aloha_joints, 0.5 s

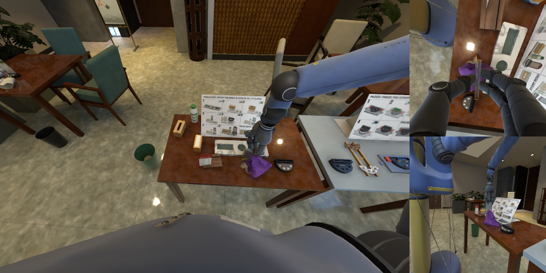R joints 113 44 -127 137 -65 -5 167, 523 -224 982, 3 0 -100, 98 19 3, 2, tips 0 -13 176, 15 12 177, -15 12 179. Torso joints 780. Base. Camera 130 -1 1587, 59 5 -80, 8 -100 0
[1.965, 0.760, -2.209, 2.393, -1.127, -0.089, 2.913, 0.02, 0.000, -0.013, 0.176, 0.015, 0.012, 0.177, -0.015, 0.012, 0.179, 0.780, 0.000, 0.000, 0.000]

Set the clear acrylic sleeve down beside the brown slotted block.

[1.829, 0.670, -2.118, 2.341, -1.157, -0.148, 2.976, 0.00, 0.000, 0.008, 0.166, 0.015, -0.006, 0.169, -0.015, -0.008, 0.170, 0.780, 0.000, 0.000, 0.000]
